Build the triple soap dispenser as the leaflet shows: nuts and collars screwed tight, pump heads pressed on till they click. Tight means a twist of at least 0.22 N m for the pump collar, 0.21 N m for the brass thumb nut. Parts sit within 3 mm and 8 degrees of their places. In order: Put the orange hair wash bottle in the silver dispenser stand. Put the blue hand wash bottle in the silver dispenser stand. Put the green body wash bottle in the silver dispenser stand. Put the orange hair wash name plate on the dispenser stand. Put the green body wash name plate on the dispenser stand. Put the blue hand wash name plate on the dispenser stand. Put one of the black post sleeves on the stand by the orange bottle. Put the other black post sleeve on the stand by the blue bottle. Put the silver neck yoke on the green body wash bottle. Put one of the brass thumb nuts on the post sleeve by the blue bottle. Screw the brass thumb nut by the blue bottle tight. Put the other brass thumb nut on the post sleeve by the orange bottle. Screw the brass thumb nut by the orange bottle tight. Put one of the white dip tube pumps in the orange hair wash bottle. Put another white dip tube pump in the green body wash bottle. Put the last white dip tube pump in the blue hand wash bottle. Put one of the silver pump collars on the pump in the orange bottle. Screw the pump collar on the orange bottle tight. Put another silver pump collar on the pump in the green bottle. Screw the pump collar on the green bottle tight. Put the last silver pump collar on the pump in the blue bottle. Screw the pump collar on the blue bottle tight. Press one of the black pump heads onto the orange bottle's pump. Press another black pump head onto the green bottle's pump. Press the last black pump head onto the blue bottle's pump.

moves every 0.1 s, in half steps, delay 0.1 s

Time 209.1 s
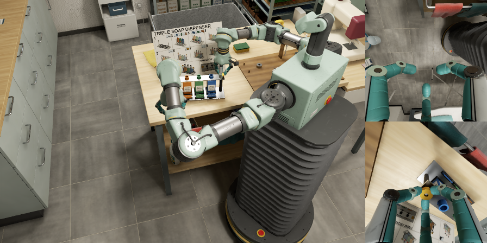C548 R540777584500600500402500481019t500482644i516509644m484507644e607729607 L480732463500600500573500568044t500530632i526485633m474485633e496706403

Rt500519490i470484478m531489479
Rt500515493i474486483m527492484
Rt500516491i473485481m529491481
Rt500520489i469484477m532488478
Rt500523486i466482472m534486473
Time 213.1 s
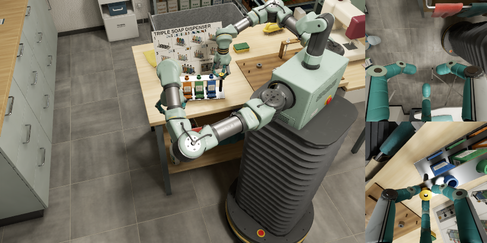C548 R540777584500600500437500578027t500479644i519510645m481509645e604697606 L480732463500600500573500568044t500530632i526485633m474485633e496706403

hold
hold
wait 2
Rt500499502i499501501m499503501
R500496500t500505502i498500501m498503501
Rt500496502
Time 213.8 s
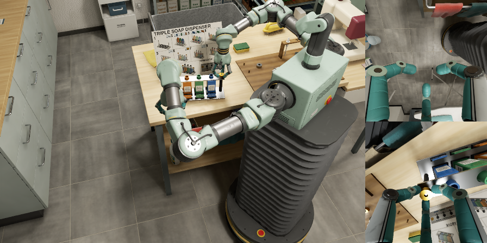C548 R540777584500600500428500569027t500479645i519510646m481511645e604697606 L480732463500600500573500568044t500530632i526485633m474485633e496706403

R502496502500506500500i497499501m498501501
R502496502500530500500i497498501
R504496499500558500500i496498501
R504498499500592500500t500507498i493496497m507496498
R506498499500618500500t500520491i479488485m522487487
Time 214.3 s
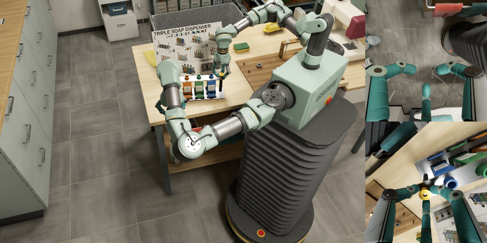C548 R540777584500600500441500581029t500476647i516509647m479512646e604697606 L480732463500600500573500568044t500530632i526485633m474485633e496706403

R506498499500636500500t500530483i467481472m534480475
R506496499500644500500t500529482i464481467m535479471
R506496501500646502500i464483469m533478472
R506496501500646502500i463485469
R504494499500648502500t500526483i462487469m529475473
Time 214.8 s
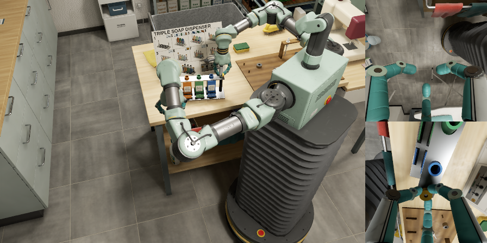C548 R540777584500600500528500596019t500483644i516503645m487513644e605700607 L480732464500600500573500568044t500530632i526485633m474485633e496706403

R504494499500648500500i461488469
R504494499500648500500
R506494497500648500500
R506494497500648500500i461489469m529474473
R506494497500648500500
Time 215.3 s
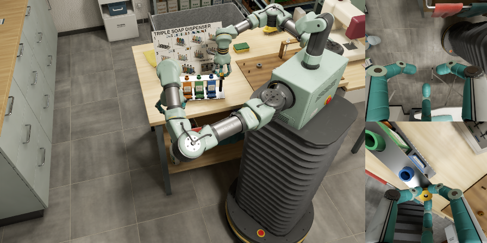C548 R540777584500600500596500529019t500483644i516503645m486513644e606705608 L480732464500600500573500568044t500530632i526485633m474485633e496706403

R503494496500646500500
R503494496500646500500i460490469m529473473e500540498
R503496496500646500500
R503496496500648502500
R501496496500648502500
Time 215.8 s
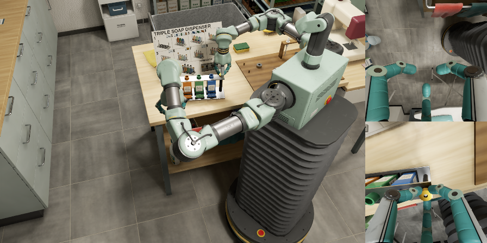C548 R541777584500600500577500436019t500483644i515505645m484511645e606711609 L480732464500600500573500568044t500530632i526485633m474485633e497706403

R499496496500648500500
R500496498500646500500
R500496498500646500500
R498496500500646502500
R498496500502648502500t501526484i462489470m532476472
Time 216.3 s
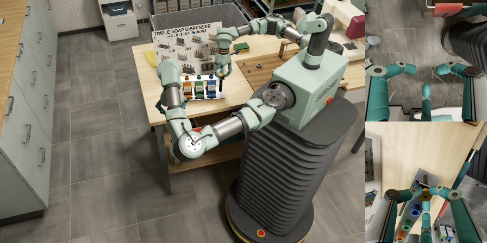C548 R541777584500600500488500401019t500483644i513506645m483510645e607718609 L480732463500600500573500568044t500530632i526485633m474485633e496706403

R496496502502648500500
R496496502502648500500
R496496502500648500500
R497496504500644502500t501526484m534477471
R499496504500632502500
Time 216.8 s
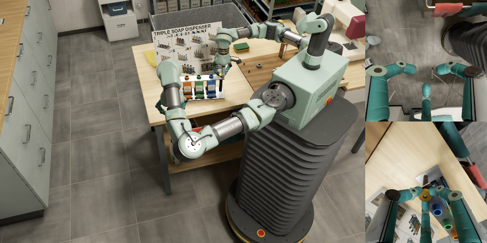C548 R541777583501600500410500456019t500483644i512508645m481509645e606725607 L480732463500600500573500568044t500530632i526485633m474485633e496706403

R499496504502612502500
R501496504502576500500i465486471m536479471
R501496504500542500500
R503494506500518500500
Rm537480470
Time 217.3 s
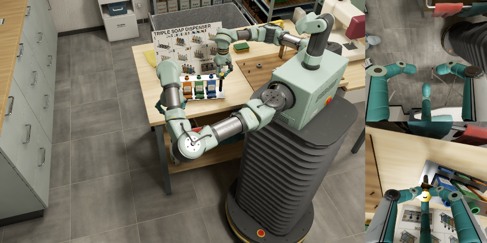C548 R540777583500600500401500514019t500483644i511508645m480509645e606730606 L480732463500600500573500568044t500530632i526485633m474485633e496706403

hold
hold
Rt500520489i473487480m530484480
R502496504500494502500t500507497i490496495m511494495
R502496504500470502500t500499500i500501500m499500500
R502496504500440500500t500498500i501502500m498501500
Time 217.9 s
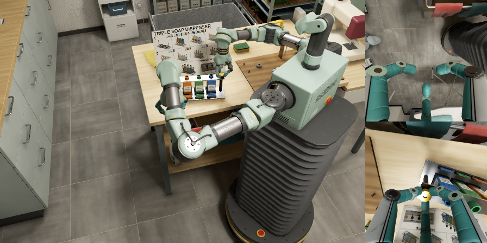C548 R540777583500600500401500516020t500483644i512508645m480509645e606730606 L480732463500600500573500568044t500530632i526485633m474485633e496706403

R502496504500404500500t500497500i502502500m498501500
R502496502500378500500i501501499m498501500
R502498502500362500500t500499499
R502498500500354500500m501500500e499468504
R504498499500352500500i500499499
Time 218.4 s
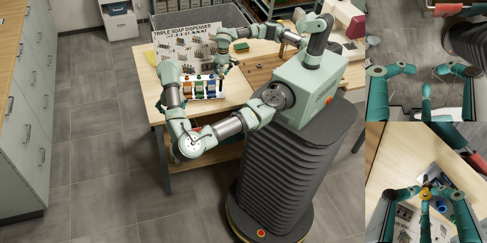C548 R540777584500600500410500457028t500478645i515511645m477511646e606725607 L480732464500600500573500568044t500530632i526485633m474485633e496706403

R504496499500352500500
R502498500500352502500m501499500
R502498502500352502500t500502500
R502498502500352500500i500499500
R502498502500352500500
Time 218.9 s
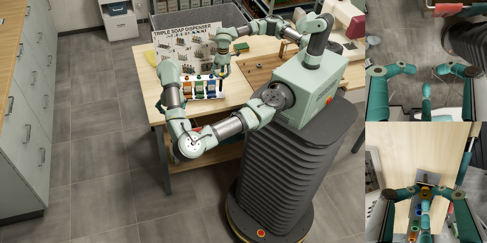C548 R540777584500600500487500401028t500477645i516512645m479510646e607718608 L480732463500600500573500568044t500530632i526485633m474485633e496706403

R502496500500352500500t500502499i499498500
R504496499500352500500i498498500
R504496499500352500500
R504496499500352500500i497496499
R502498500500352500500
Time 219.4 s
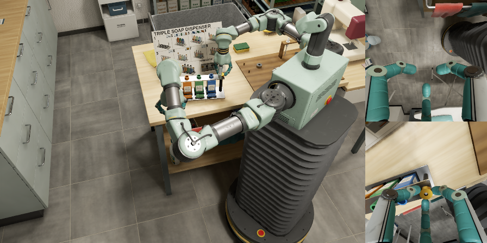C548 R540777584500600500577500436028t500479644i516513646m479510646e606711608 L480732463500600500573500568044t500530632i526485633m474485633e496706403

R502498500500352500500
R502498500500352500500i497495498
R500498498500352500500i497494498
R500498498498352500500
R502498498498352500500i497493498
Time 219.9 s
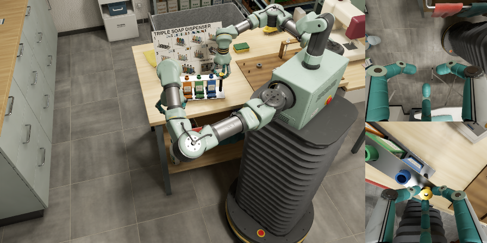C548 R541777584500600500596500529027t500479644i515513646m479510646e605704608 L480732463500600500573500568044t500530632i526485633m474485633e496706403

R504498498498350500500e493486495
R503498496500350500500
R503498496500350500500i497493498
R503498494500352500500i497493497
R503498496500352500500
